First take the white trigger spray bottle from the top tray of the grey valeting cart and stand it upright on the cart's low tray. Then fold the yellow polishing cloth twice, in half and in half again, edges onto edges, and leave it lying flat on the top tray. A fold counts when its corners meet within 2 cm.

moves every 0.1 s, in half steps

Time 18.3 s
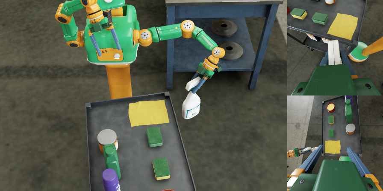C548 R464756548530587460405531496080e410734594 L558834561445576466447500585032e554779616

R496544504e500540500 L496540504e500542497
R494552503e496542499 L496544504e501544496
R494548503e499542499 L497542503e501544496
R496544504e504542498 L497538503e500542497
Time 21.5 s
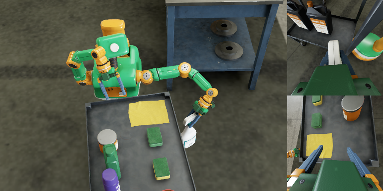C548 R464828549530587460405531496080e408806594 L558906561445576466447500585032e554851616

R497540503e504542498 L499536501e500542497
R496542502e504542498 L499538501e500542497
R496542502e504542498 L497536503e500544500
R497538503e507542498 L497532503e500542500
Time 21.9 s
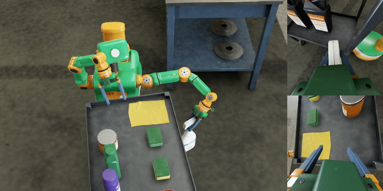C548 R464838548530587460405531496080e408815594 L558917561445576466447500585032e554860616

R496534504e510542498 L499528501e500540500
R497528503e514540499 L499522501e500538500
R497520503e511530500 L499516504e500528500
R497514503e506516500 L497510503e500518500
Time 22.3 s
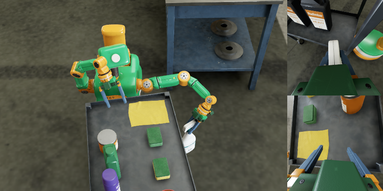C548 R464844549530587460405531496080e410823594 L558923561445576466447500585032e554867616

R497508503e503506500
L499498501
hold
hold
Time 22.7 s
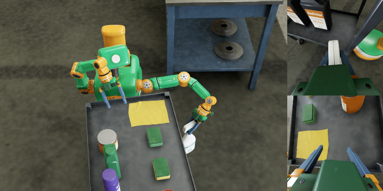C548 R464845549530587460405531496080e410823594 L558924561445576466447500585032e554869616

L493496499
L471494487500504500500
L448494474500510500500
L425494460497514500500
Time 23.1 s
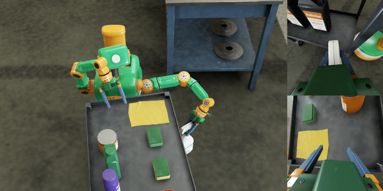C548 R464845549530587460405531496080e410823594 L552924558444577468450499587032e554868616

L410494453497516503500
L405490450497516503500
L405490450499516501500
L406492448499516501500
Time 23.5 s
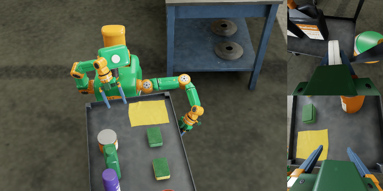C548 R464845549530587460405531496080e410823594 L532924547441577475461500592032e555871611

L406492448497516503500
L412494451496516504500
L423498459497514503500
L445514471499510501500
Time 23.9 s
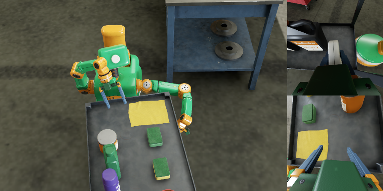C548 R464845549530587460405531496080e410823594 L514924537438576483472499596032e554878599

L467530483
L486542495500502500500
L496540502
L500524503
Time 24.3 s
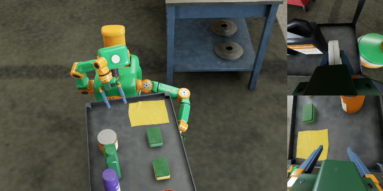C548 R464845549530587460405531496080e410823594 L509933535437576483475500597032e553881595

hold
hold
hold
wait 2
L501496501
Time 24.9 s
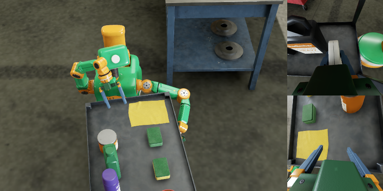C548 R464845549530587460405531496080e410823594 L510934535437576484475500597032e552882595

hold
hold
hold
L500498503
L501502501
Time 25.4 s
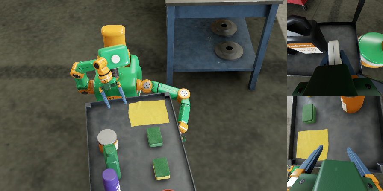C548 R464845549530587460405531496080e410823594 L510934535437576484475500597032e552882595

L501506501
L499506501
L497506503
L500506503
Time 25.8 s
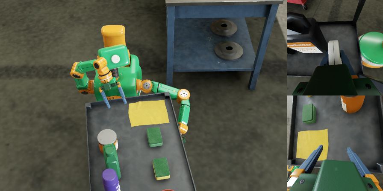C548 R464845549530587460405531496080e410823594 L510937535437576484475500597032e552883594

L500506503
L500506503
L500506503
L500508503
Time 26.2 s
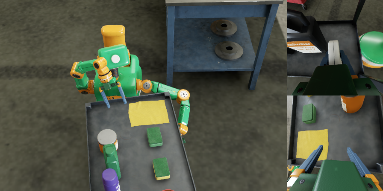C548 R464845549530587460405531496080e410823594 L510938535437576483475500597032e552883594

L499494501
hold
hold
hold
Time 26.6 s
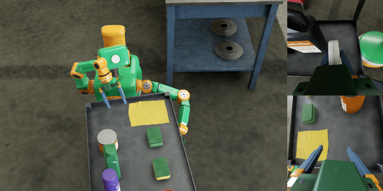C548 R464845548530587460405531496080e410823594 L510938535437576484475500597032e552883594

hold
hold
L497500500499500501526
L501500501499500501528
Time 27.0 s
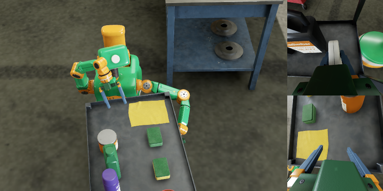C548 R464845549530587460405531496080e410823594 L510938535437576483475500597043e552883594

L516484506
L530466509500500500506
L546444515
L559430519501498499504
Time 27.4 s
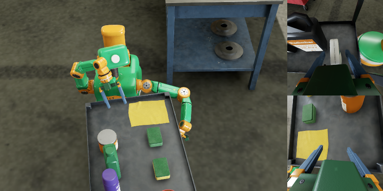C548 R464845549530587460405531496080e410823594 L516931536437575483475500597066e553880597

L567428521503494497500
L572436526506490497500
L575454531510482495500
L579470535514474491500
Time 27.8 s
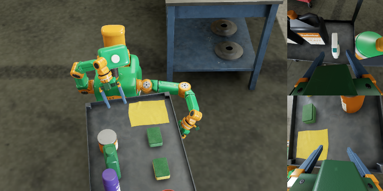C548 R464845549530587460405531496080e410823594 L532918541440578480466498594070e554875602

L579478538515470490500
L575482537515472490500
L562486530512476490500
L542492522510482493500
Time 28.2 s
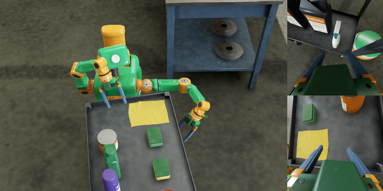C548 R464845549530587460405531496080e410823594 L548914548450583477448493585070e555872607

L522496515
hold
L499500501501500499500
hold
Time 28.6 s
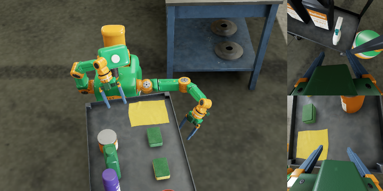C548 R464845549530587460405531496080e410823594 L551913550452585477444491583070e555872608

hold
L499498501
R499496501 L499496501
R499490501e503490500 L499490501e500494497
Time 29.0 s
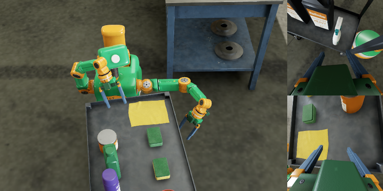C548 R464845549530587460405531496080e410823594 L551913550452585477444491583070e555872607

R499484501e500482500 L499484501e500484497
R497478503e500476500 L499476501e500476497
R497472503e501472499 L499470501e500472497
R499464501e501464499 L499464501e500464497
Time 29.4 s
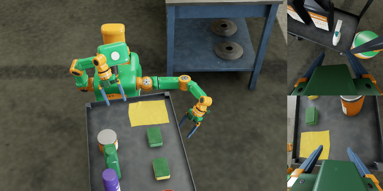C548 R464839549530587460405531496080e410819594 L551907550452585477444491583070e555867607

R499458501e503458500 L499460501e500458500
R499454501e506458500 L499454501e500458497
R497450503e510460498 L499448501e501460496
R499452501e510460498 L499450501e500460497
